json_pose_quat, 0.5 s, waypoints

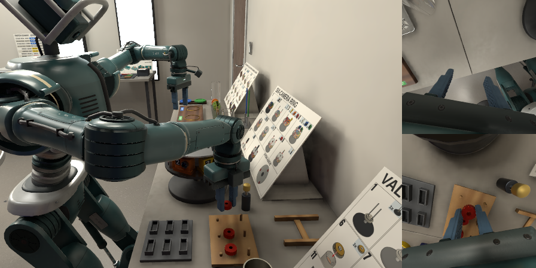R 491 -185 70, 0 0 -100, 87 50 0, 26. L 349 330 197, 0 0 -100, -51 -86 0, 62. Base. Camera 424 -774 505, 1 93 -37, 100 -2 -2
{"right": {"position": [0.491, -0.185, 0.070], "rotation": [0.000, -0.502, -0.865, 0.000], "gripper": 0.026}, "left": {"position": [0.349, 0.330, 0.197], "rotation": [0.001, 0.965, -0.263, 0.001], "gripper": 0.062}, "base": [0.000, 0.000, 0.000]}

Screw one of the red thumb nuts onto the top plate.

{"right": {"position": [0.472, -0.117, 0.186], "rotation": [0.002, -0.317, -0.948, 0.000], "gripper": 0.017}}
